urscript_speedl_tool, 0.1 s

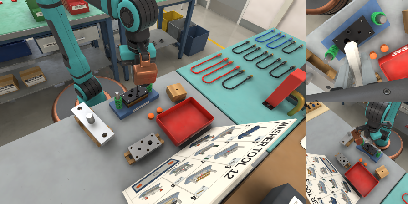R -34 408 451, -3 100 -1, 96 3 26, 15. Camera 575, 5 77 63, 100 -6 0

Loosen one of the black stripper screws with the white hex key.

speedl(in_tool([-0.001, 0.000, -0.021, 0.07, 0.09, 1.08]), a=5)
rq_move(255)
